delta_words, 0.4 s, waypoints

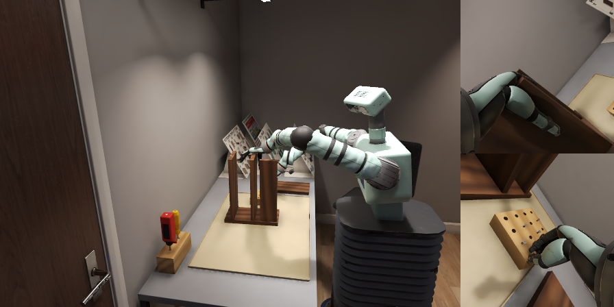R 202 766 1706, 0 100 0, -100 0 -5, 1, tips 13 34 104, 20 47 105, 5 46 105. L 82 549 1533, -28 95 12, 88 30 -37, 81, tips 13 10 103, 17 -89 104, 4 -90 105. Base. Camera 821, -1 31 95, 100 4 0

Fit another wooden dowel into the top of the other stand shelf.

R left 2 up 6 away 2 tipaway 0 close 1t500504499i499498499m500498499 L right 1 up 14 away 1 tipleft 1 close 1t500499500i500500501m500500500 B500500500
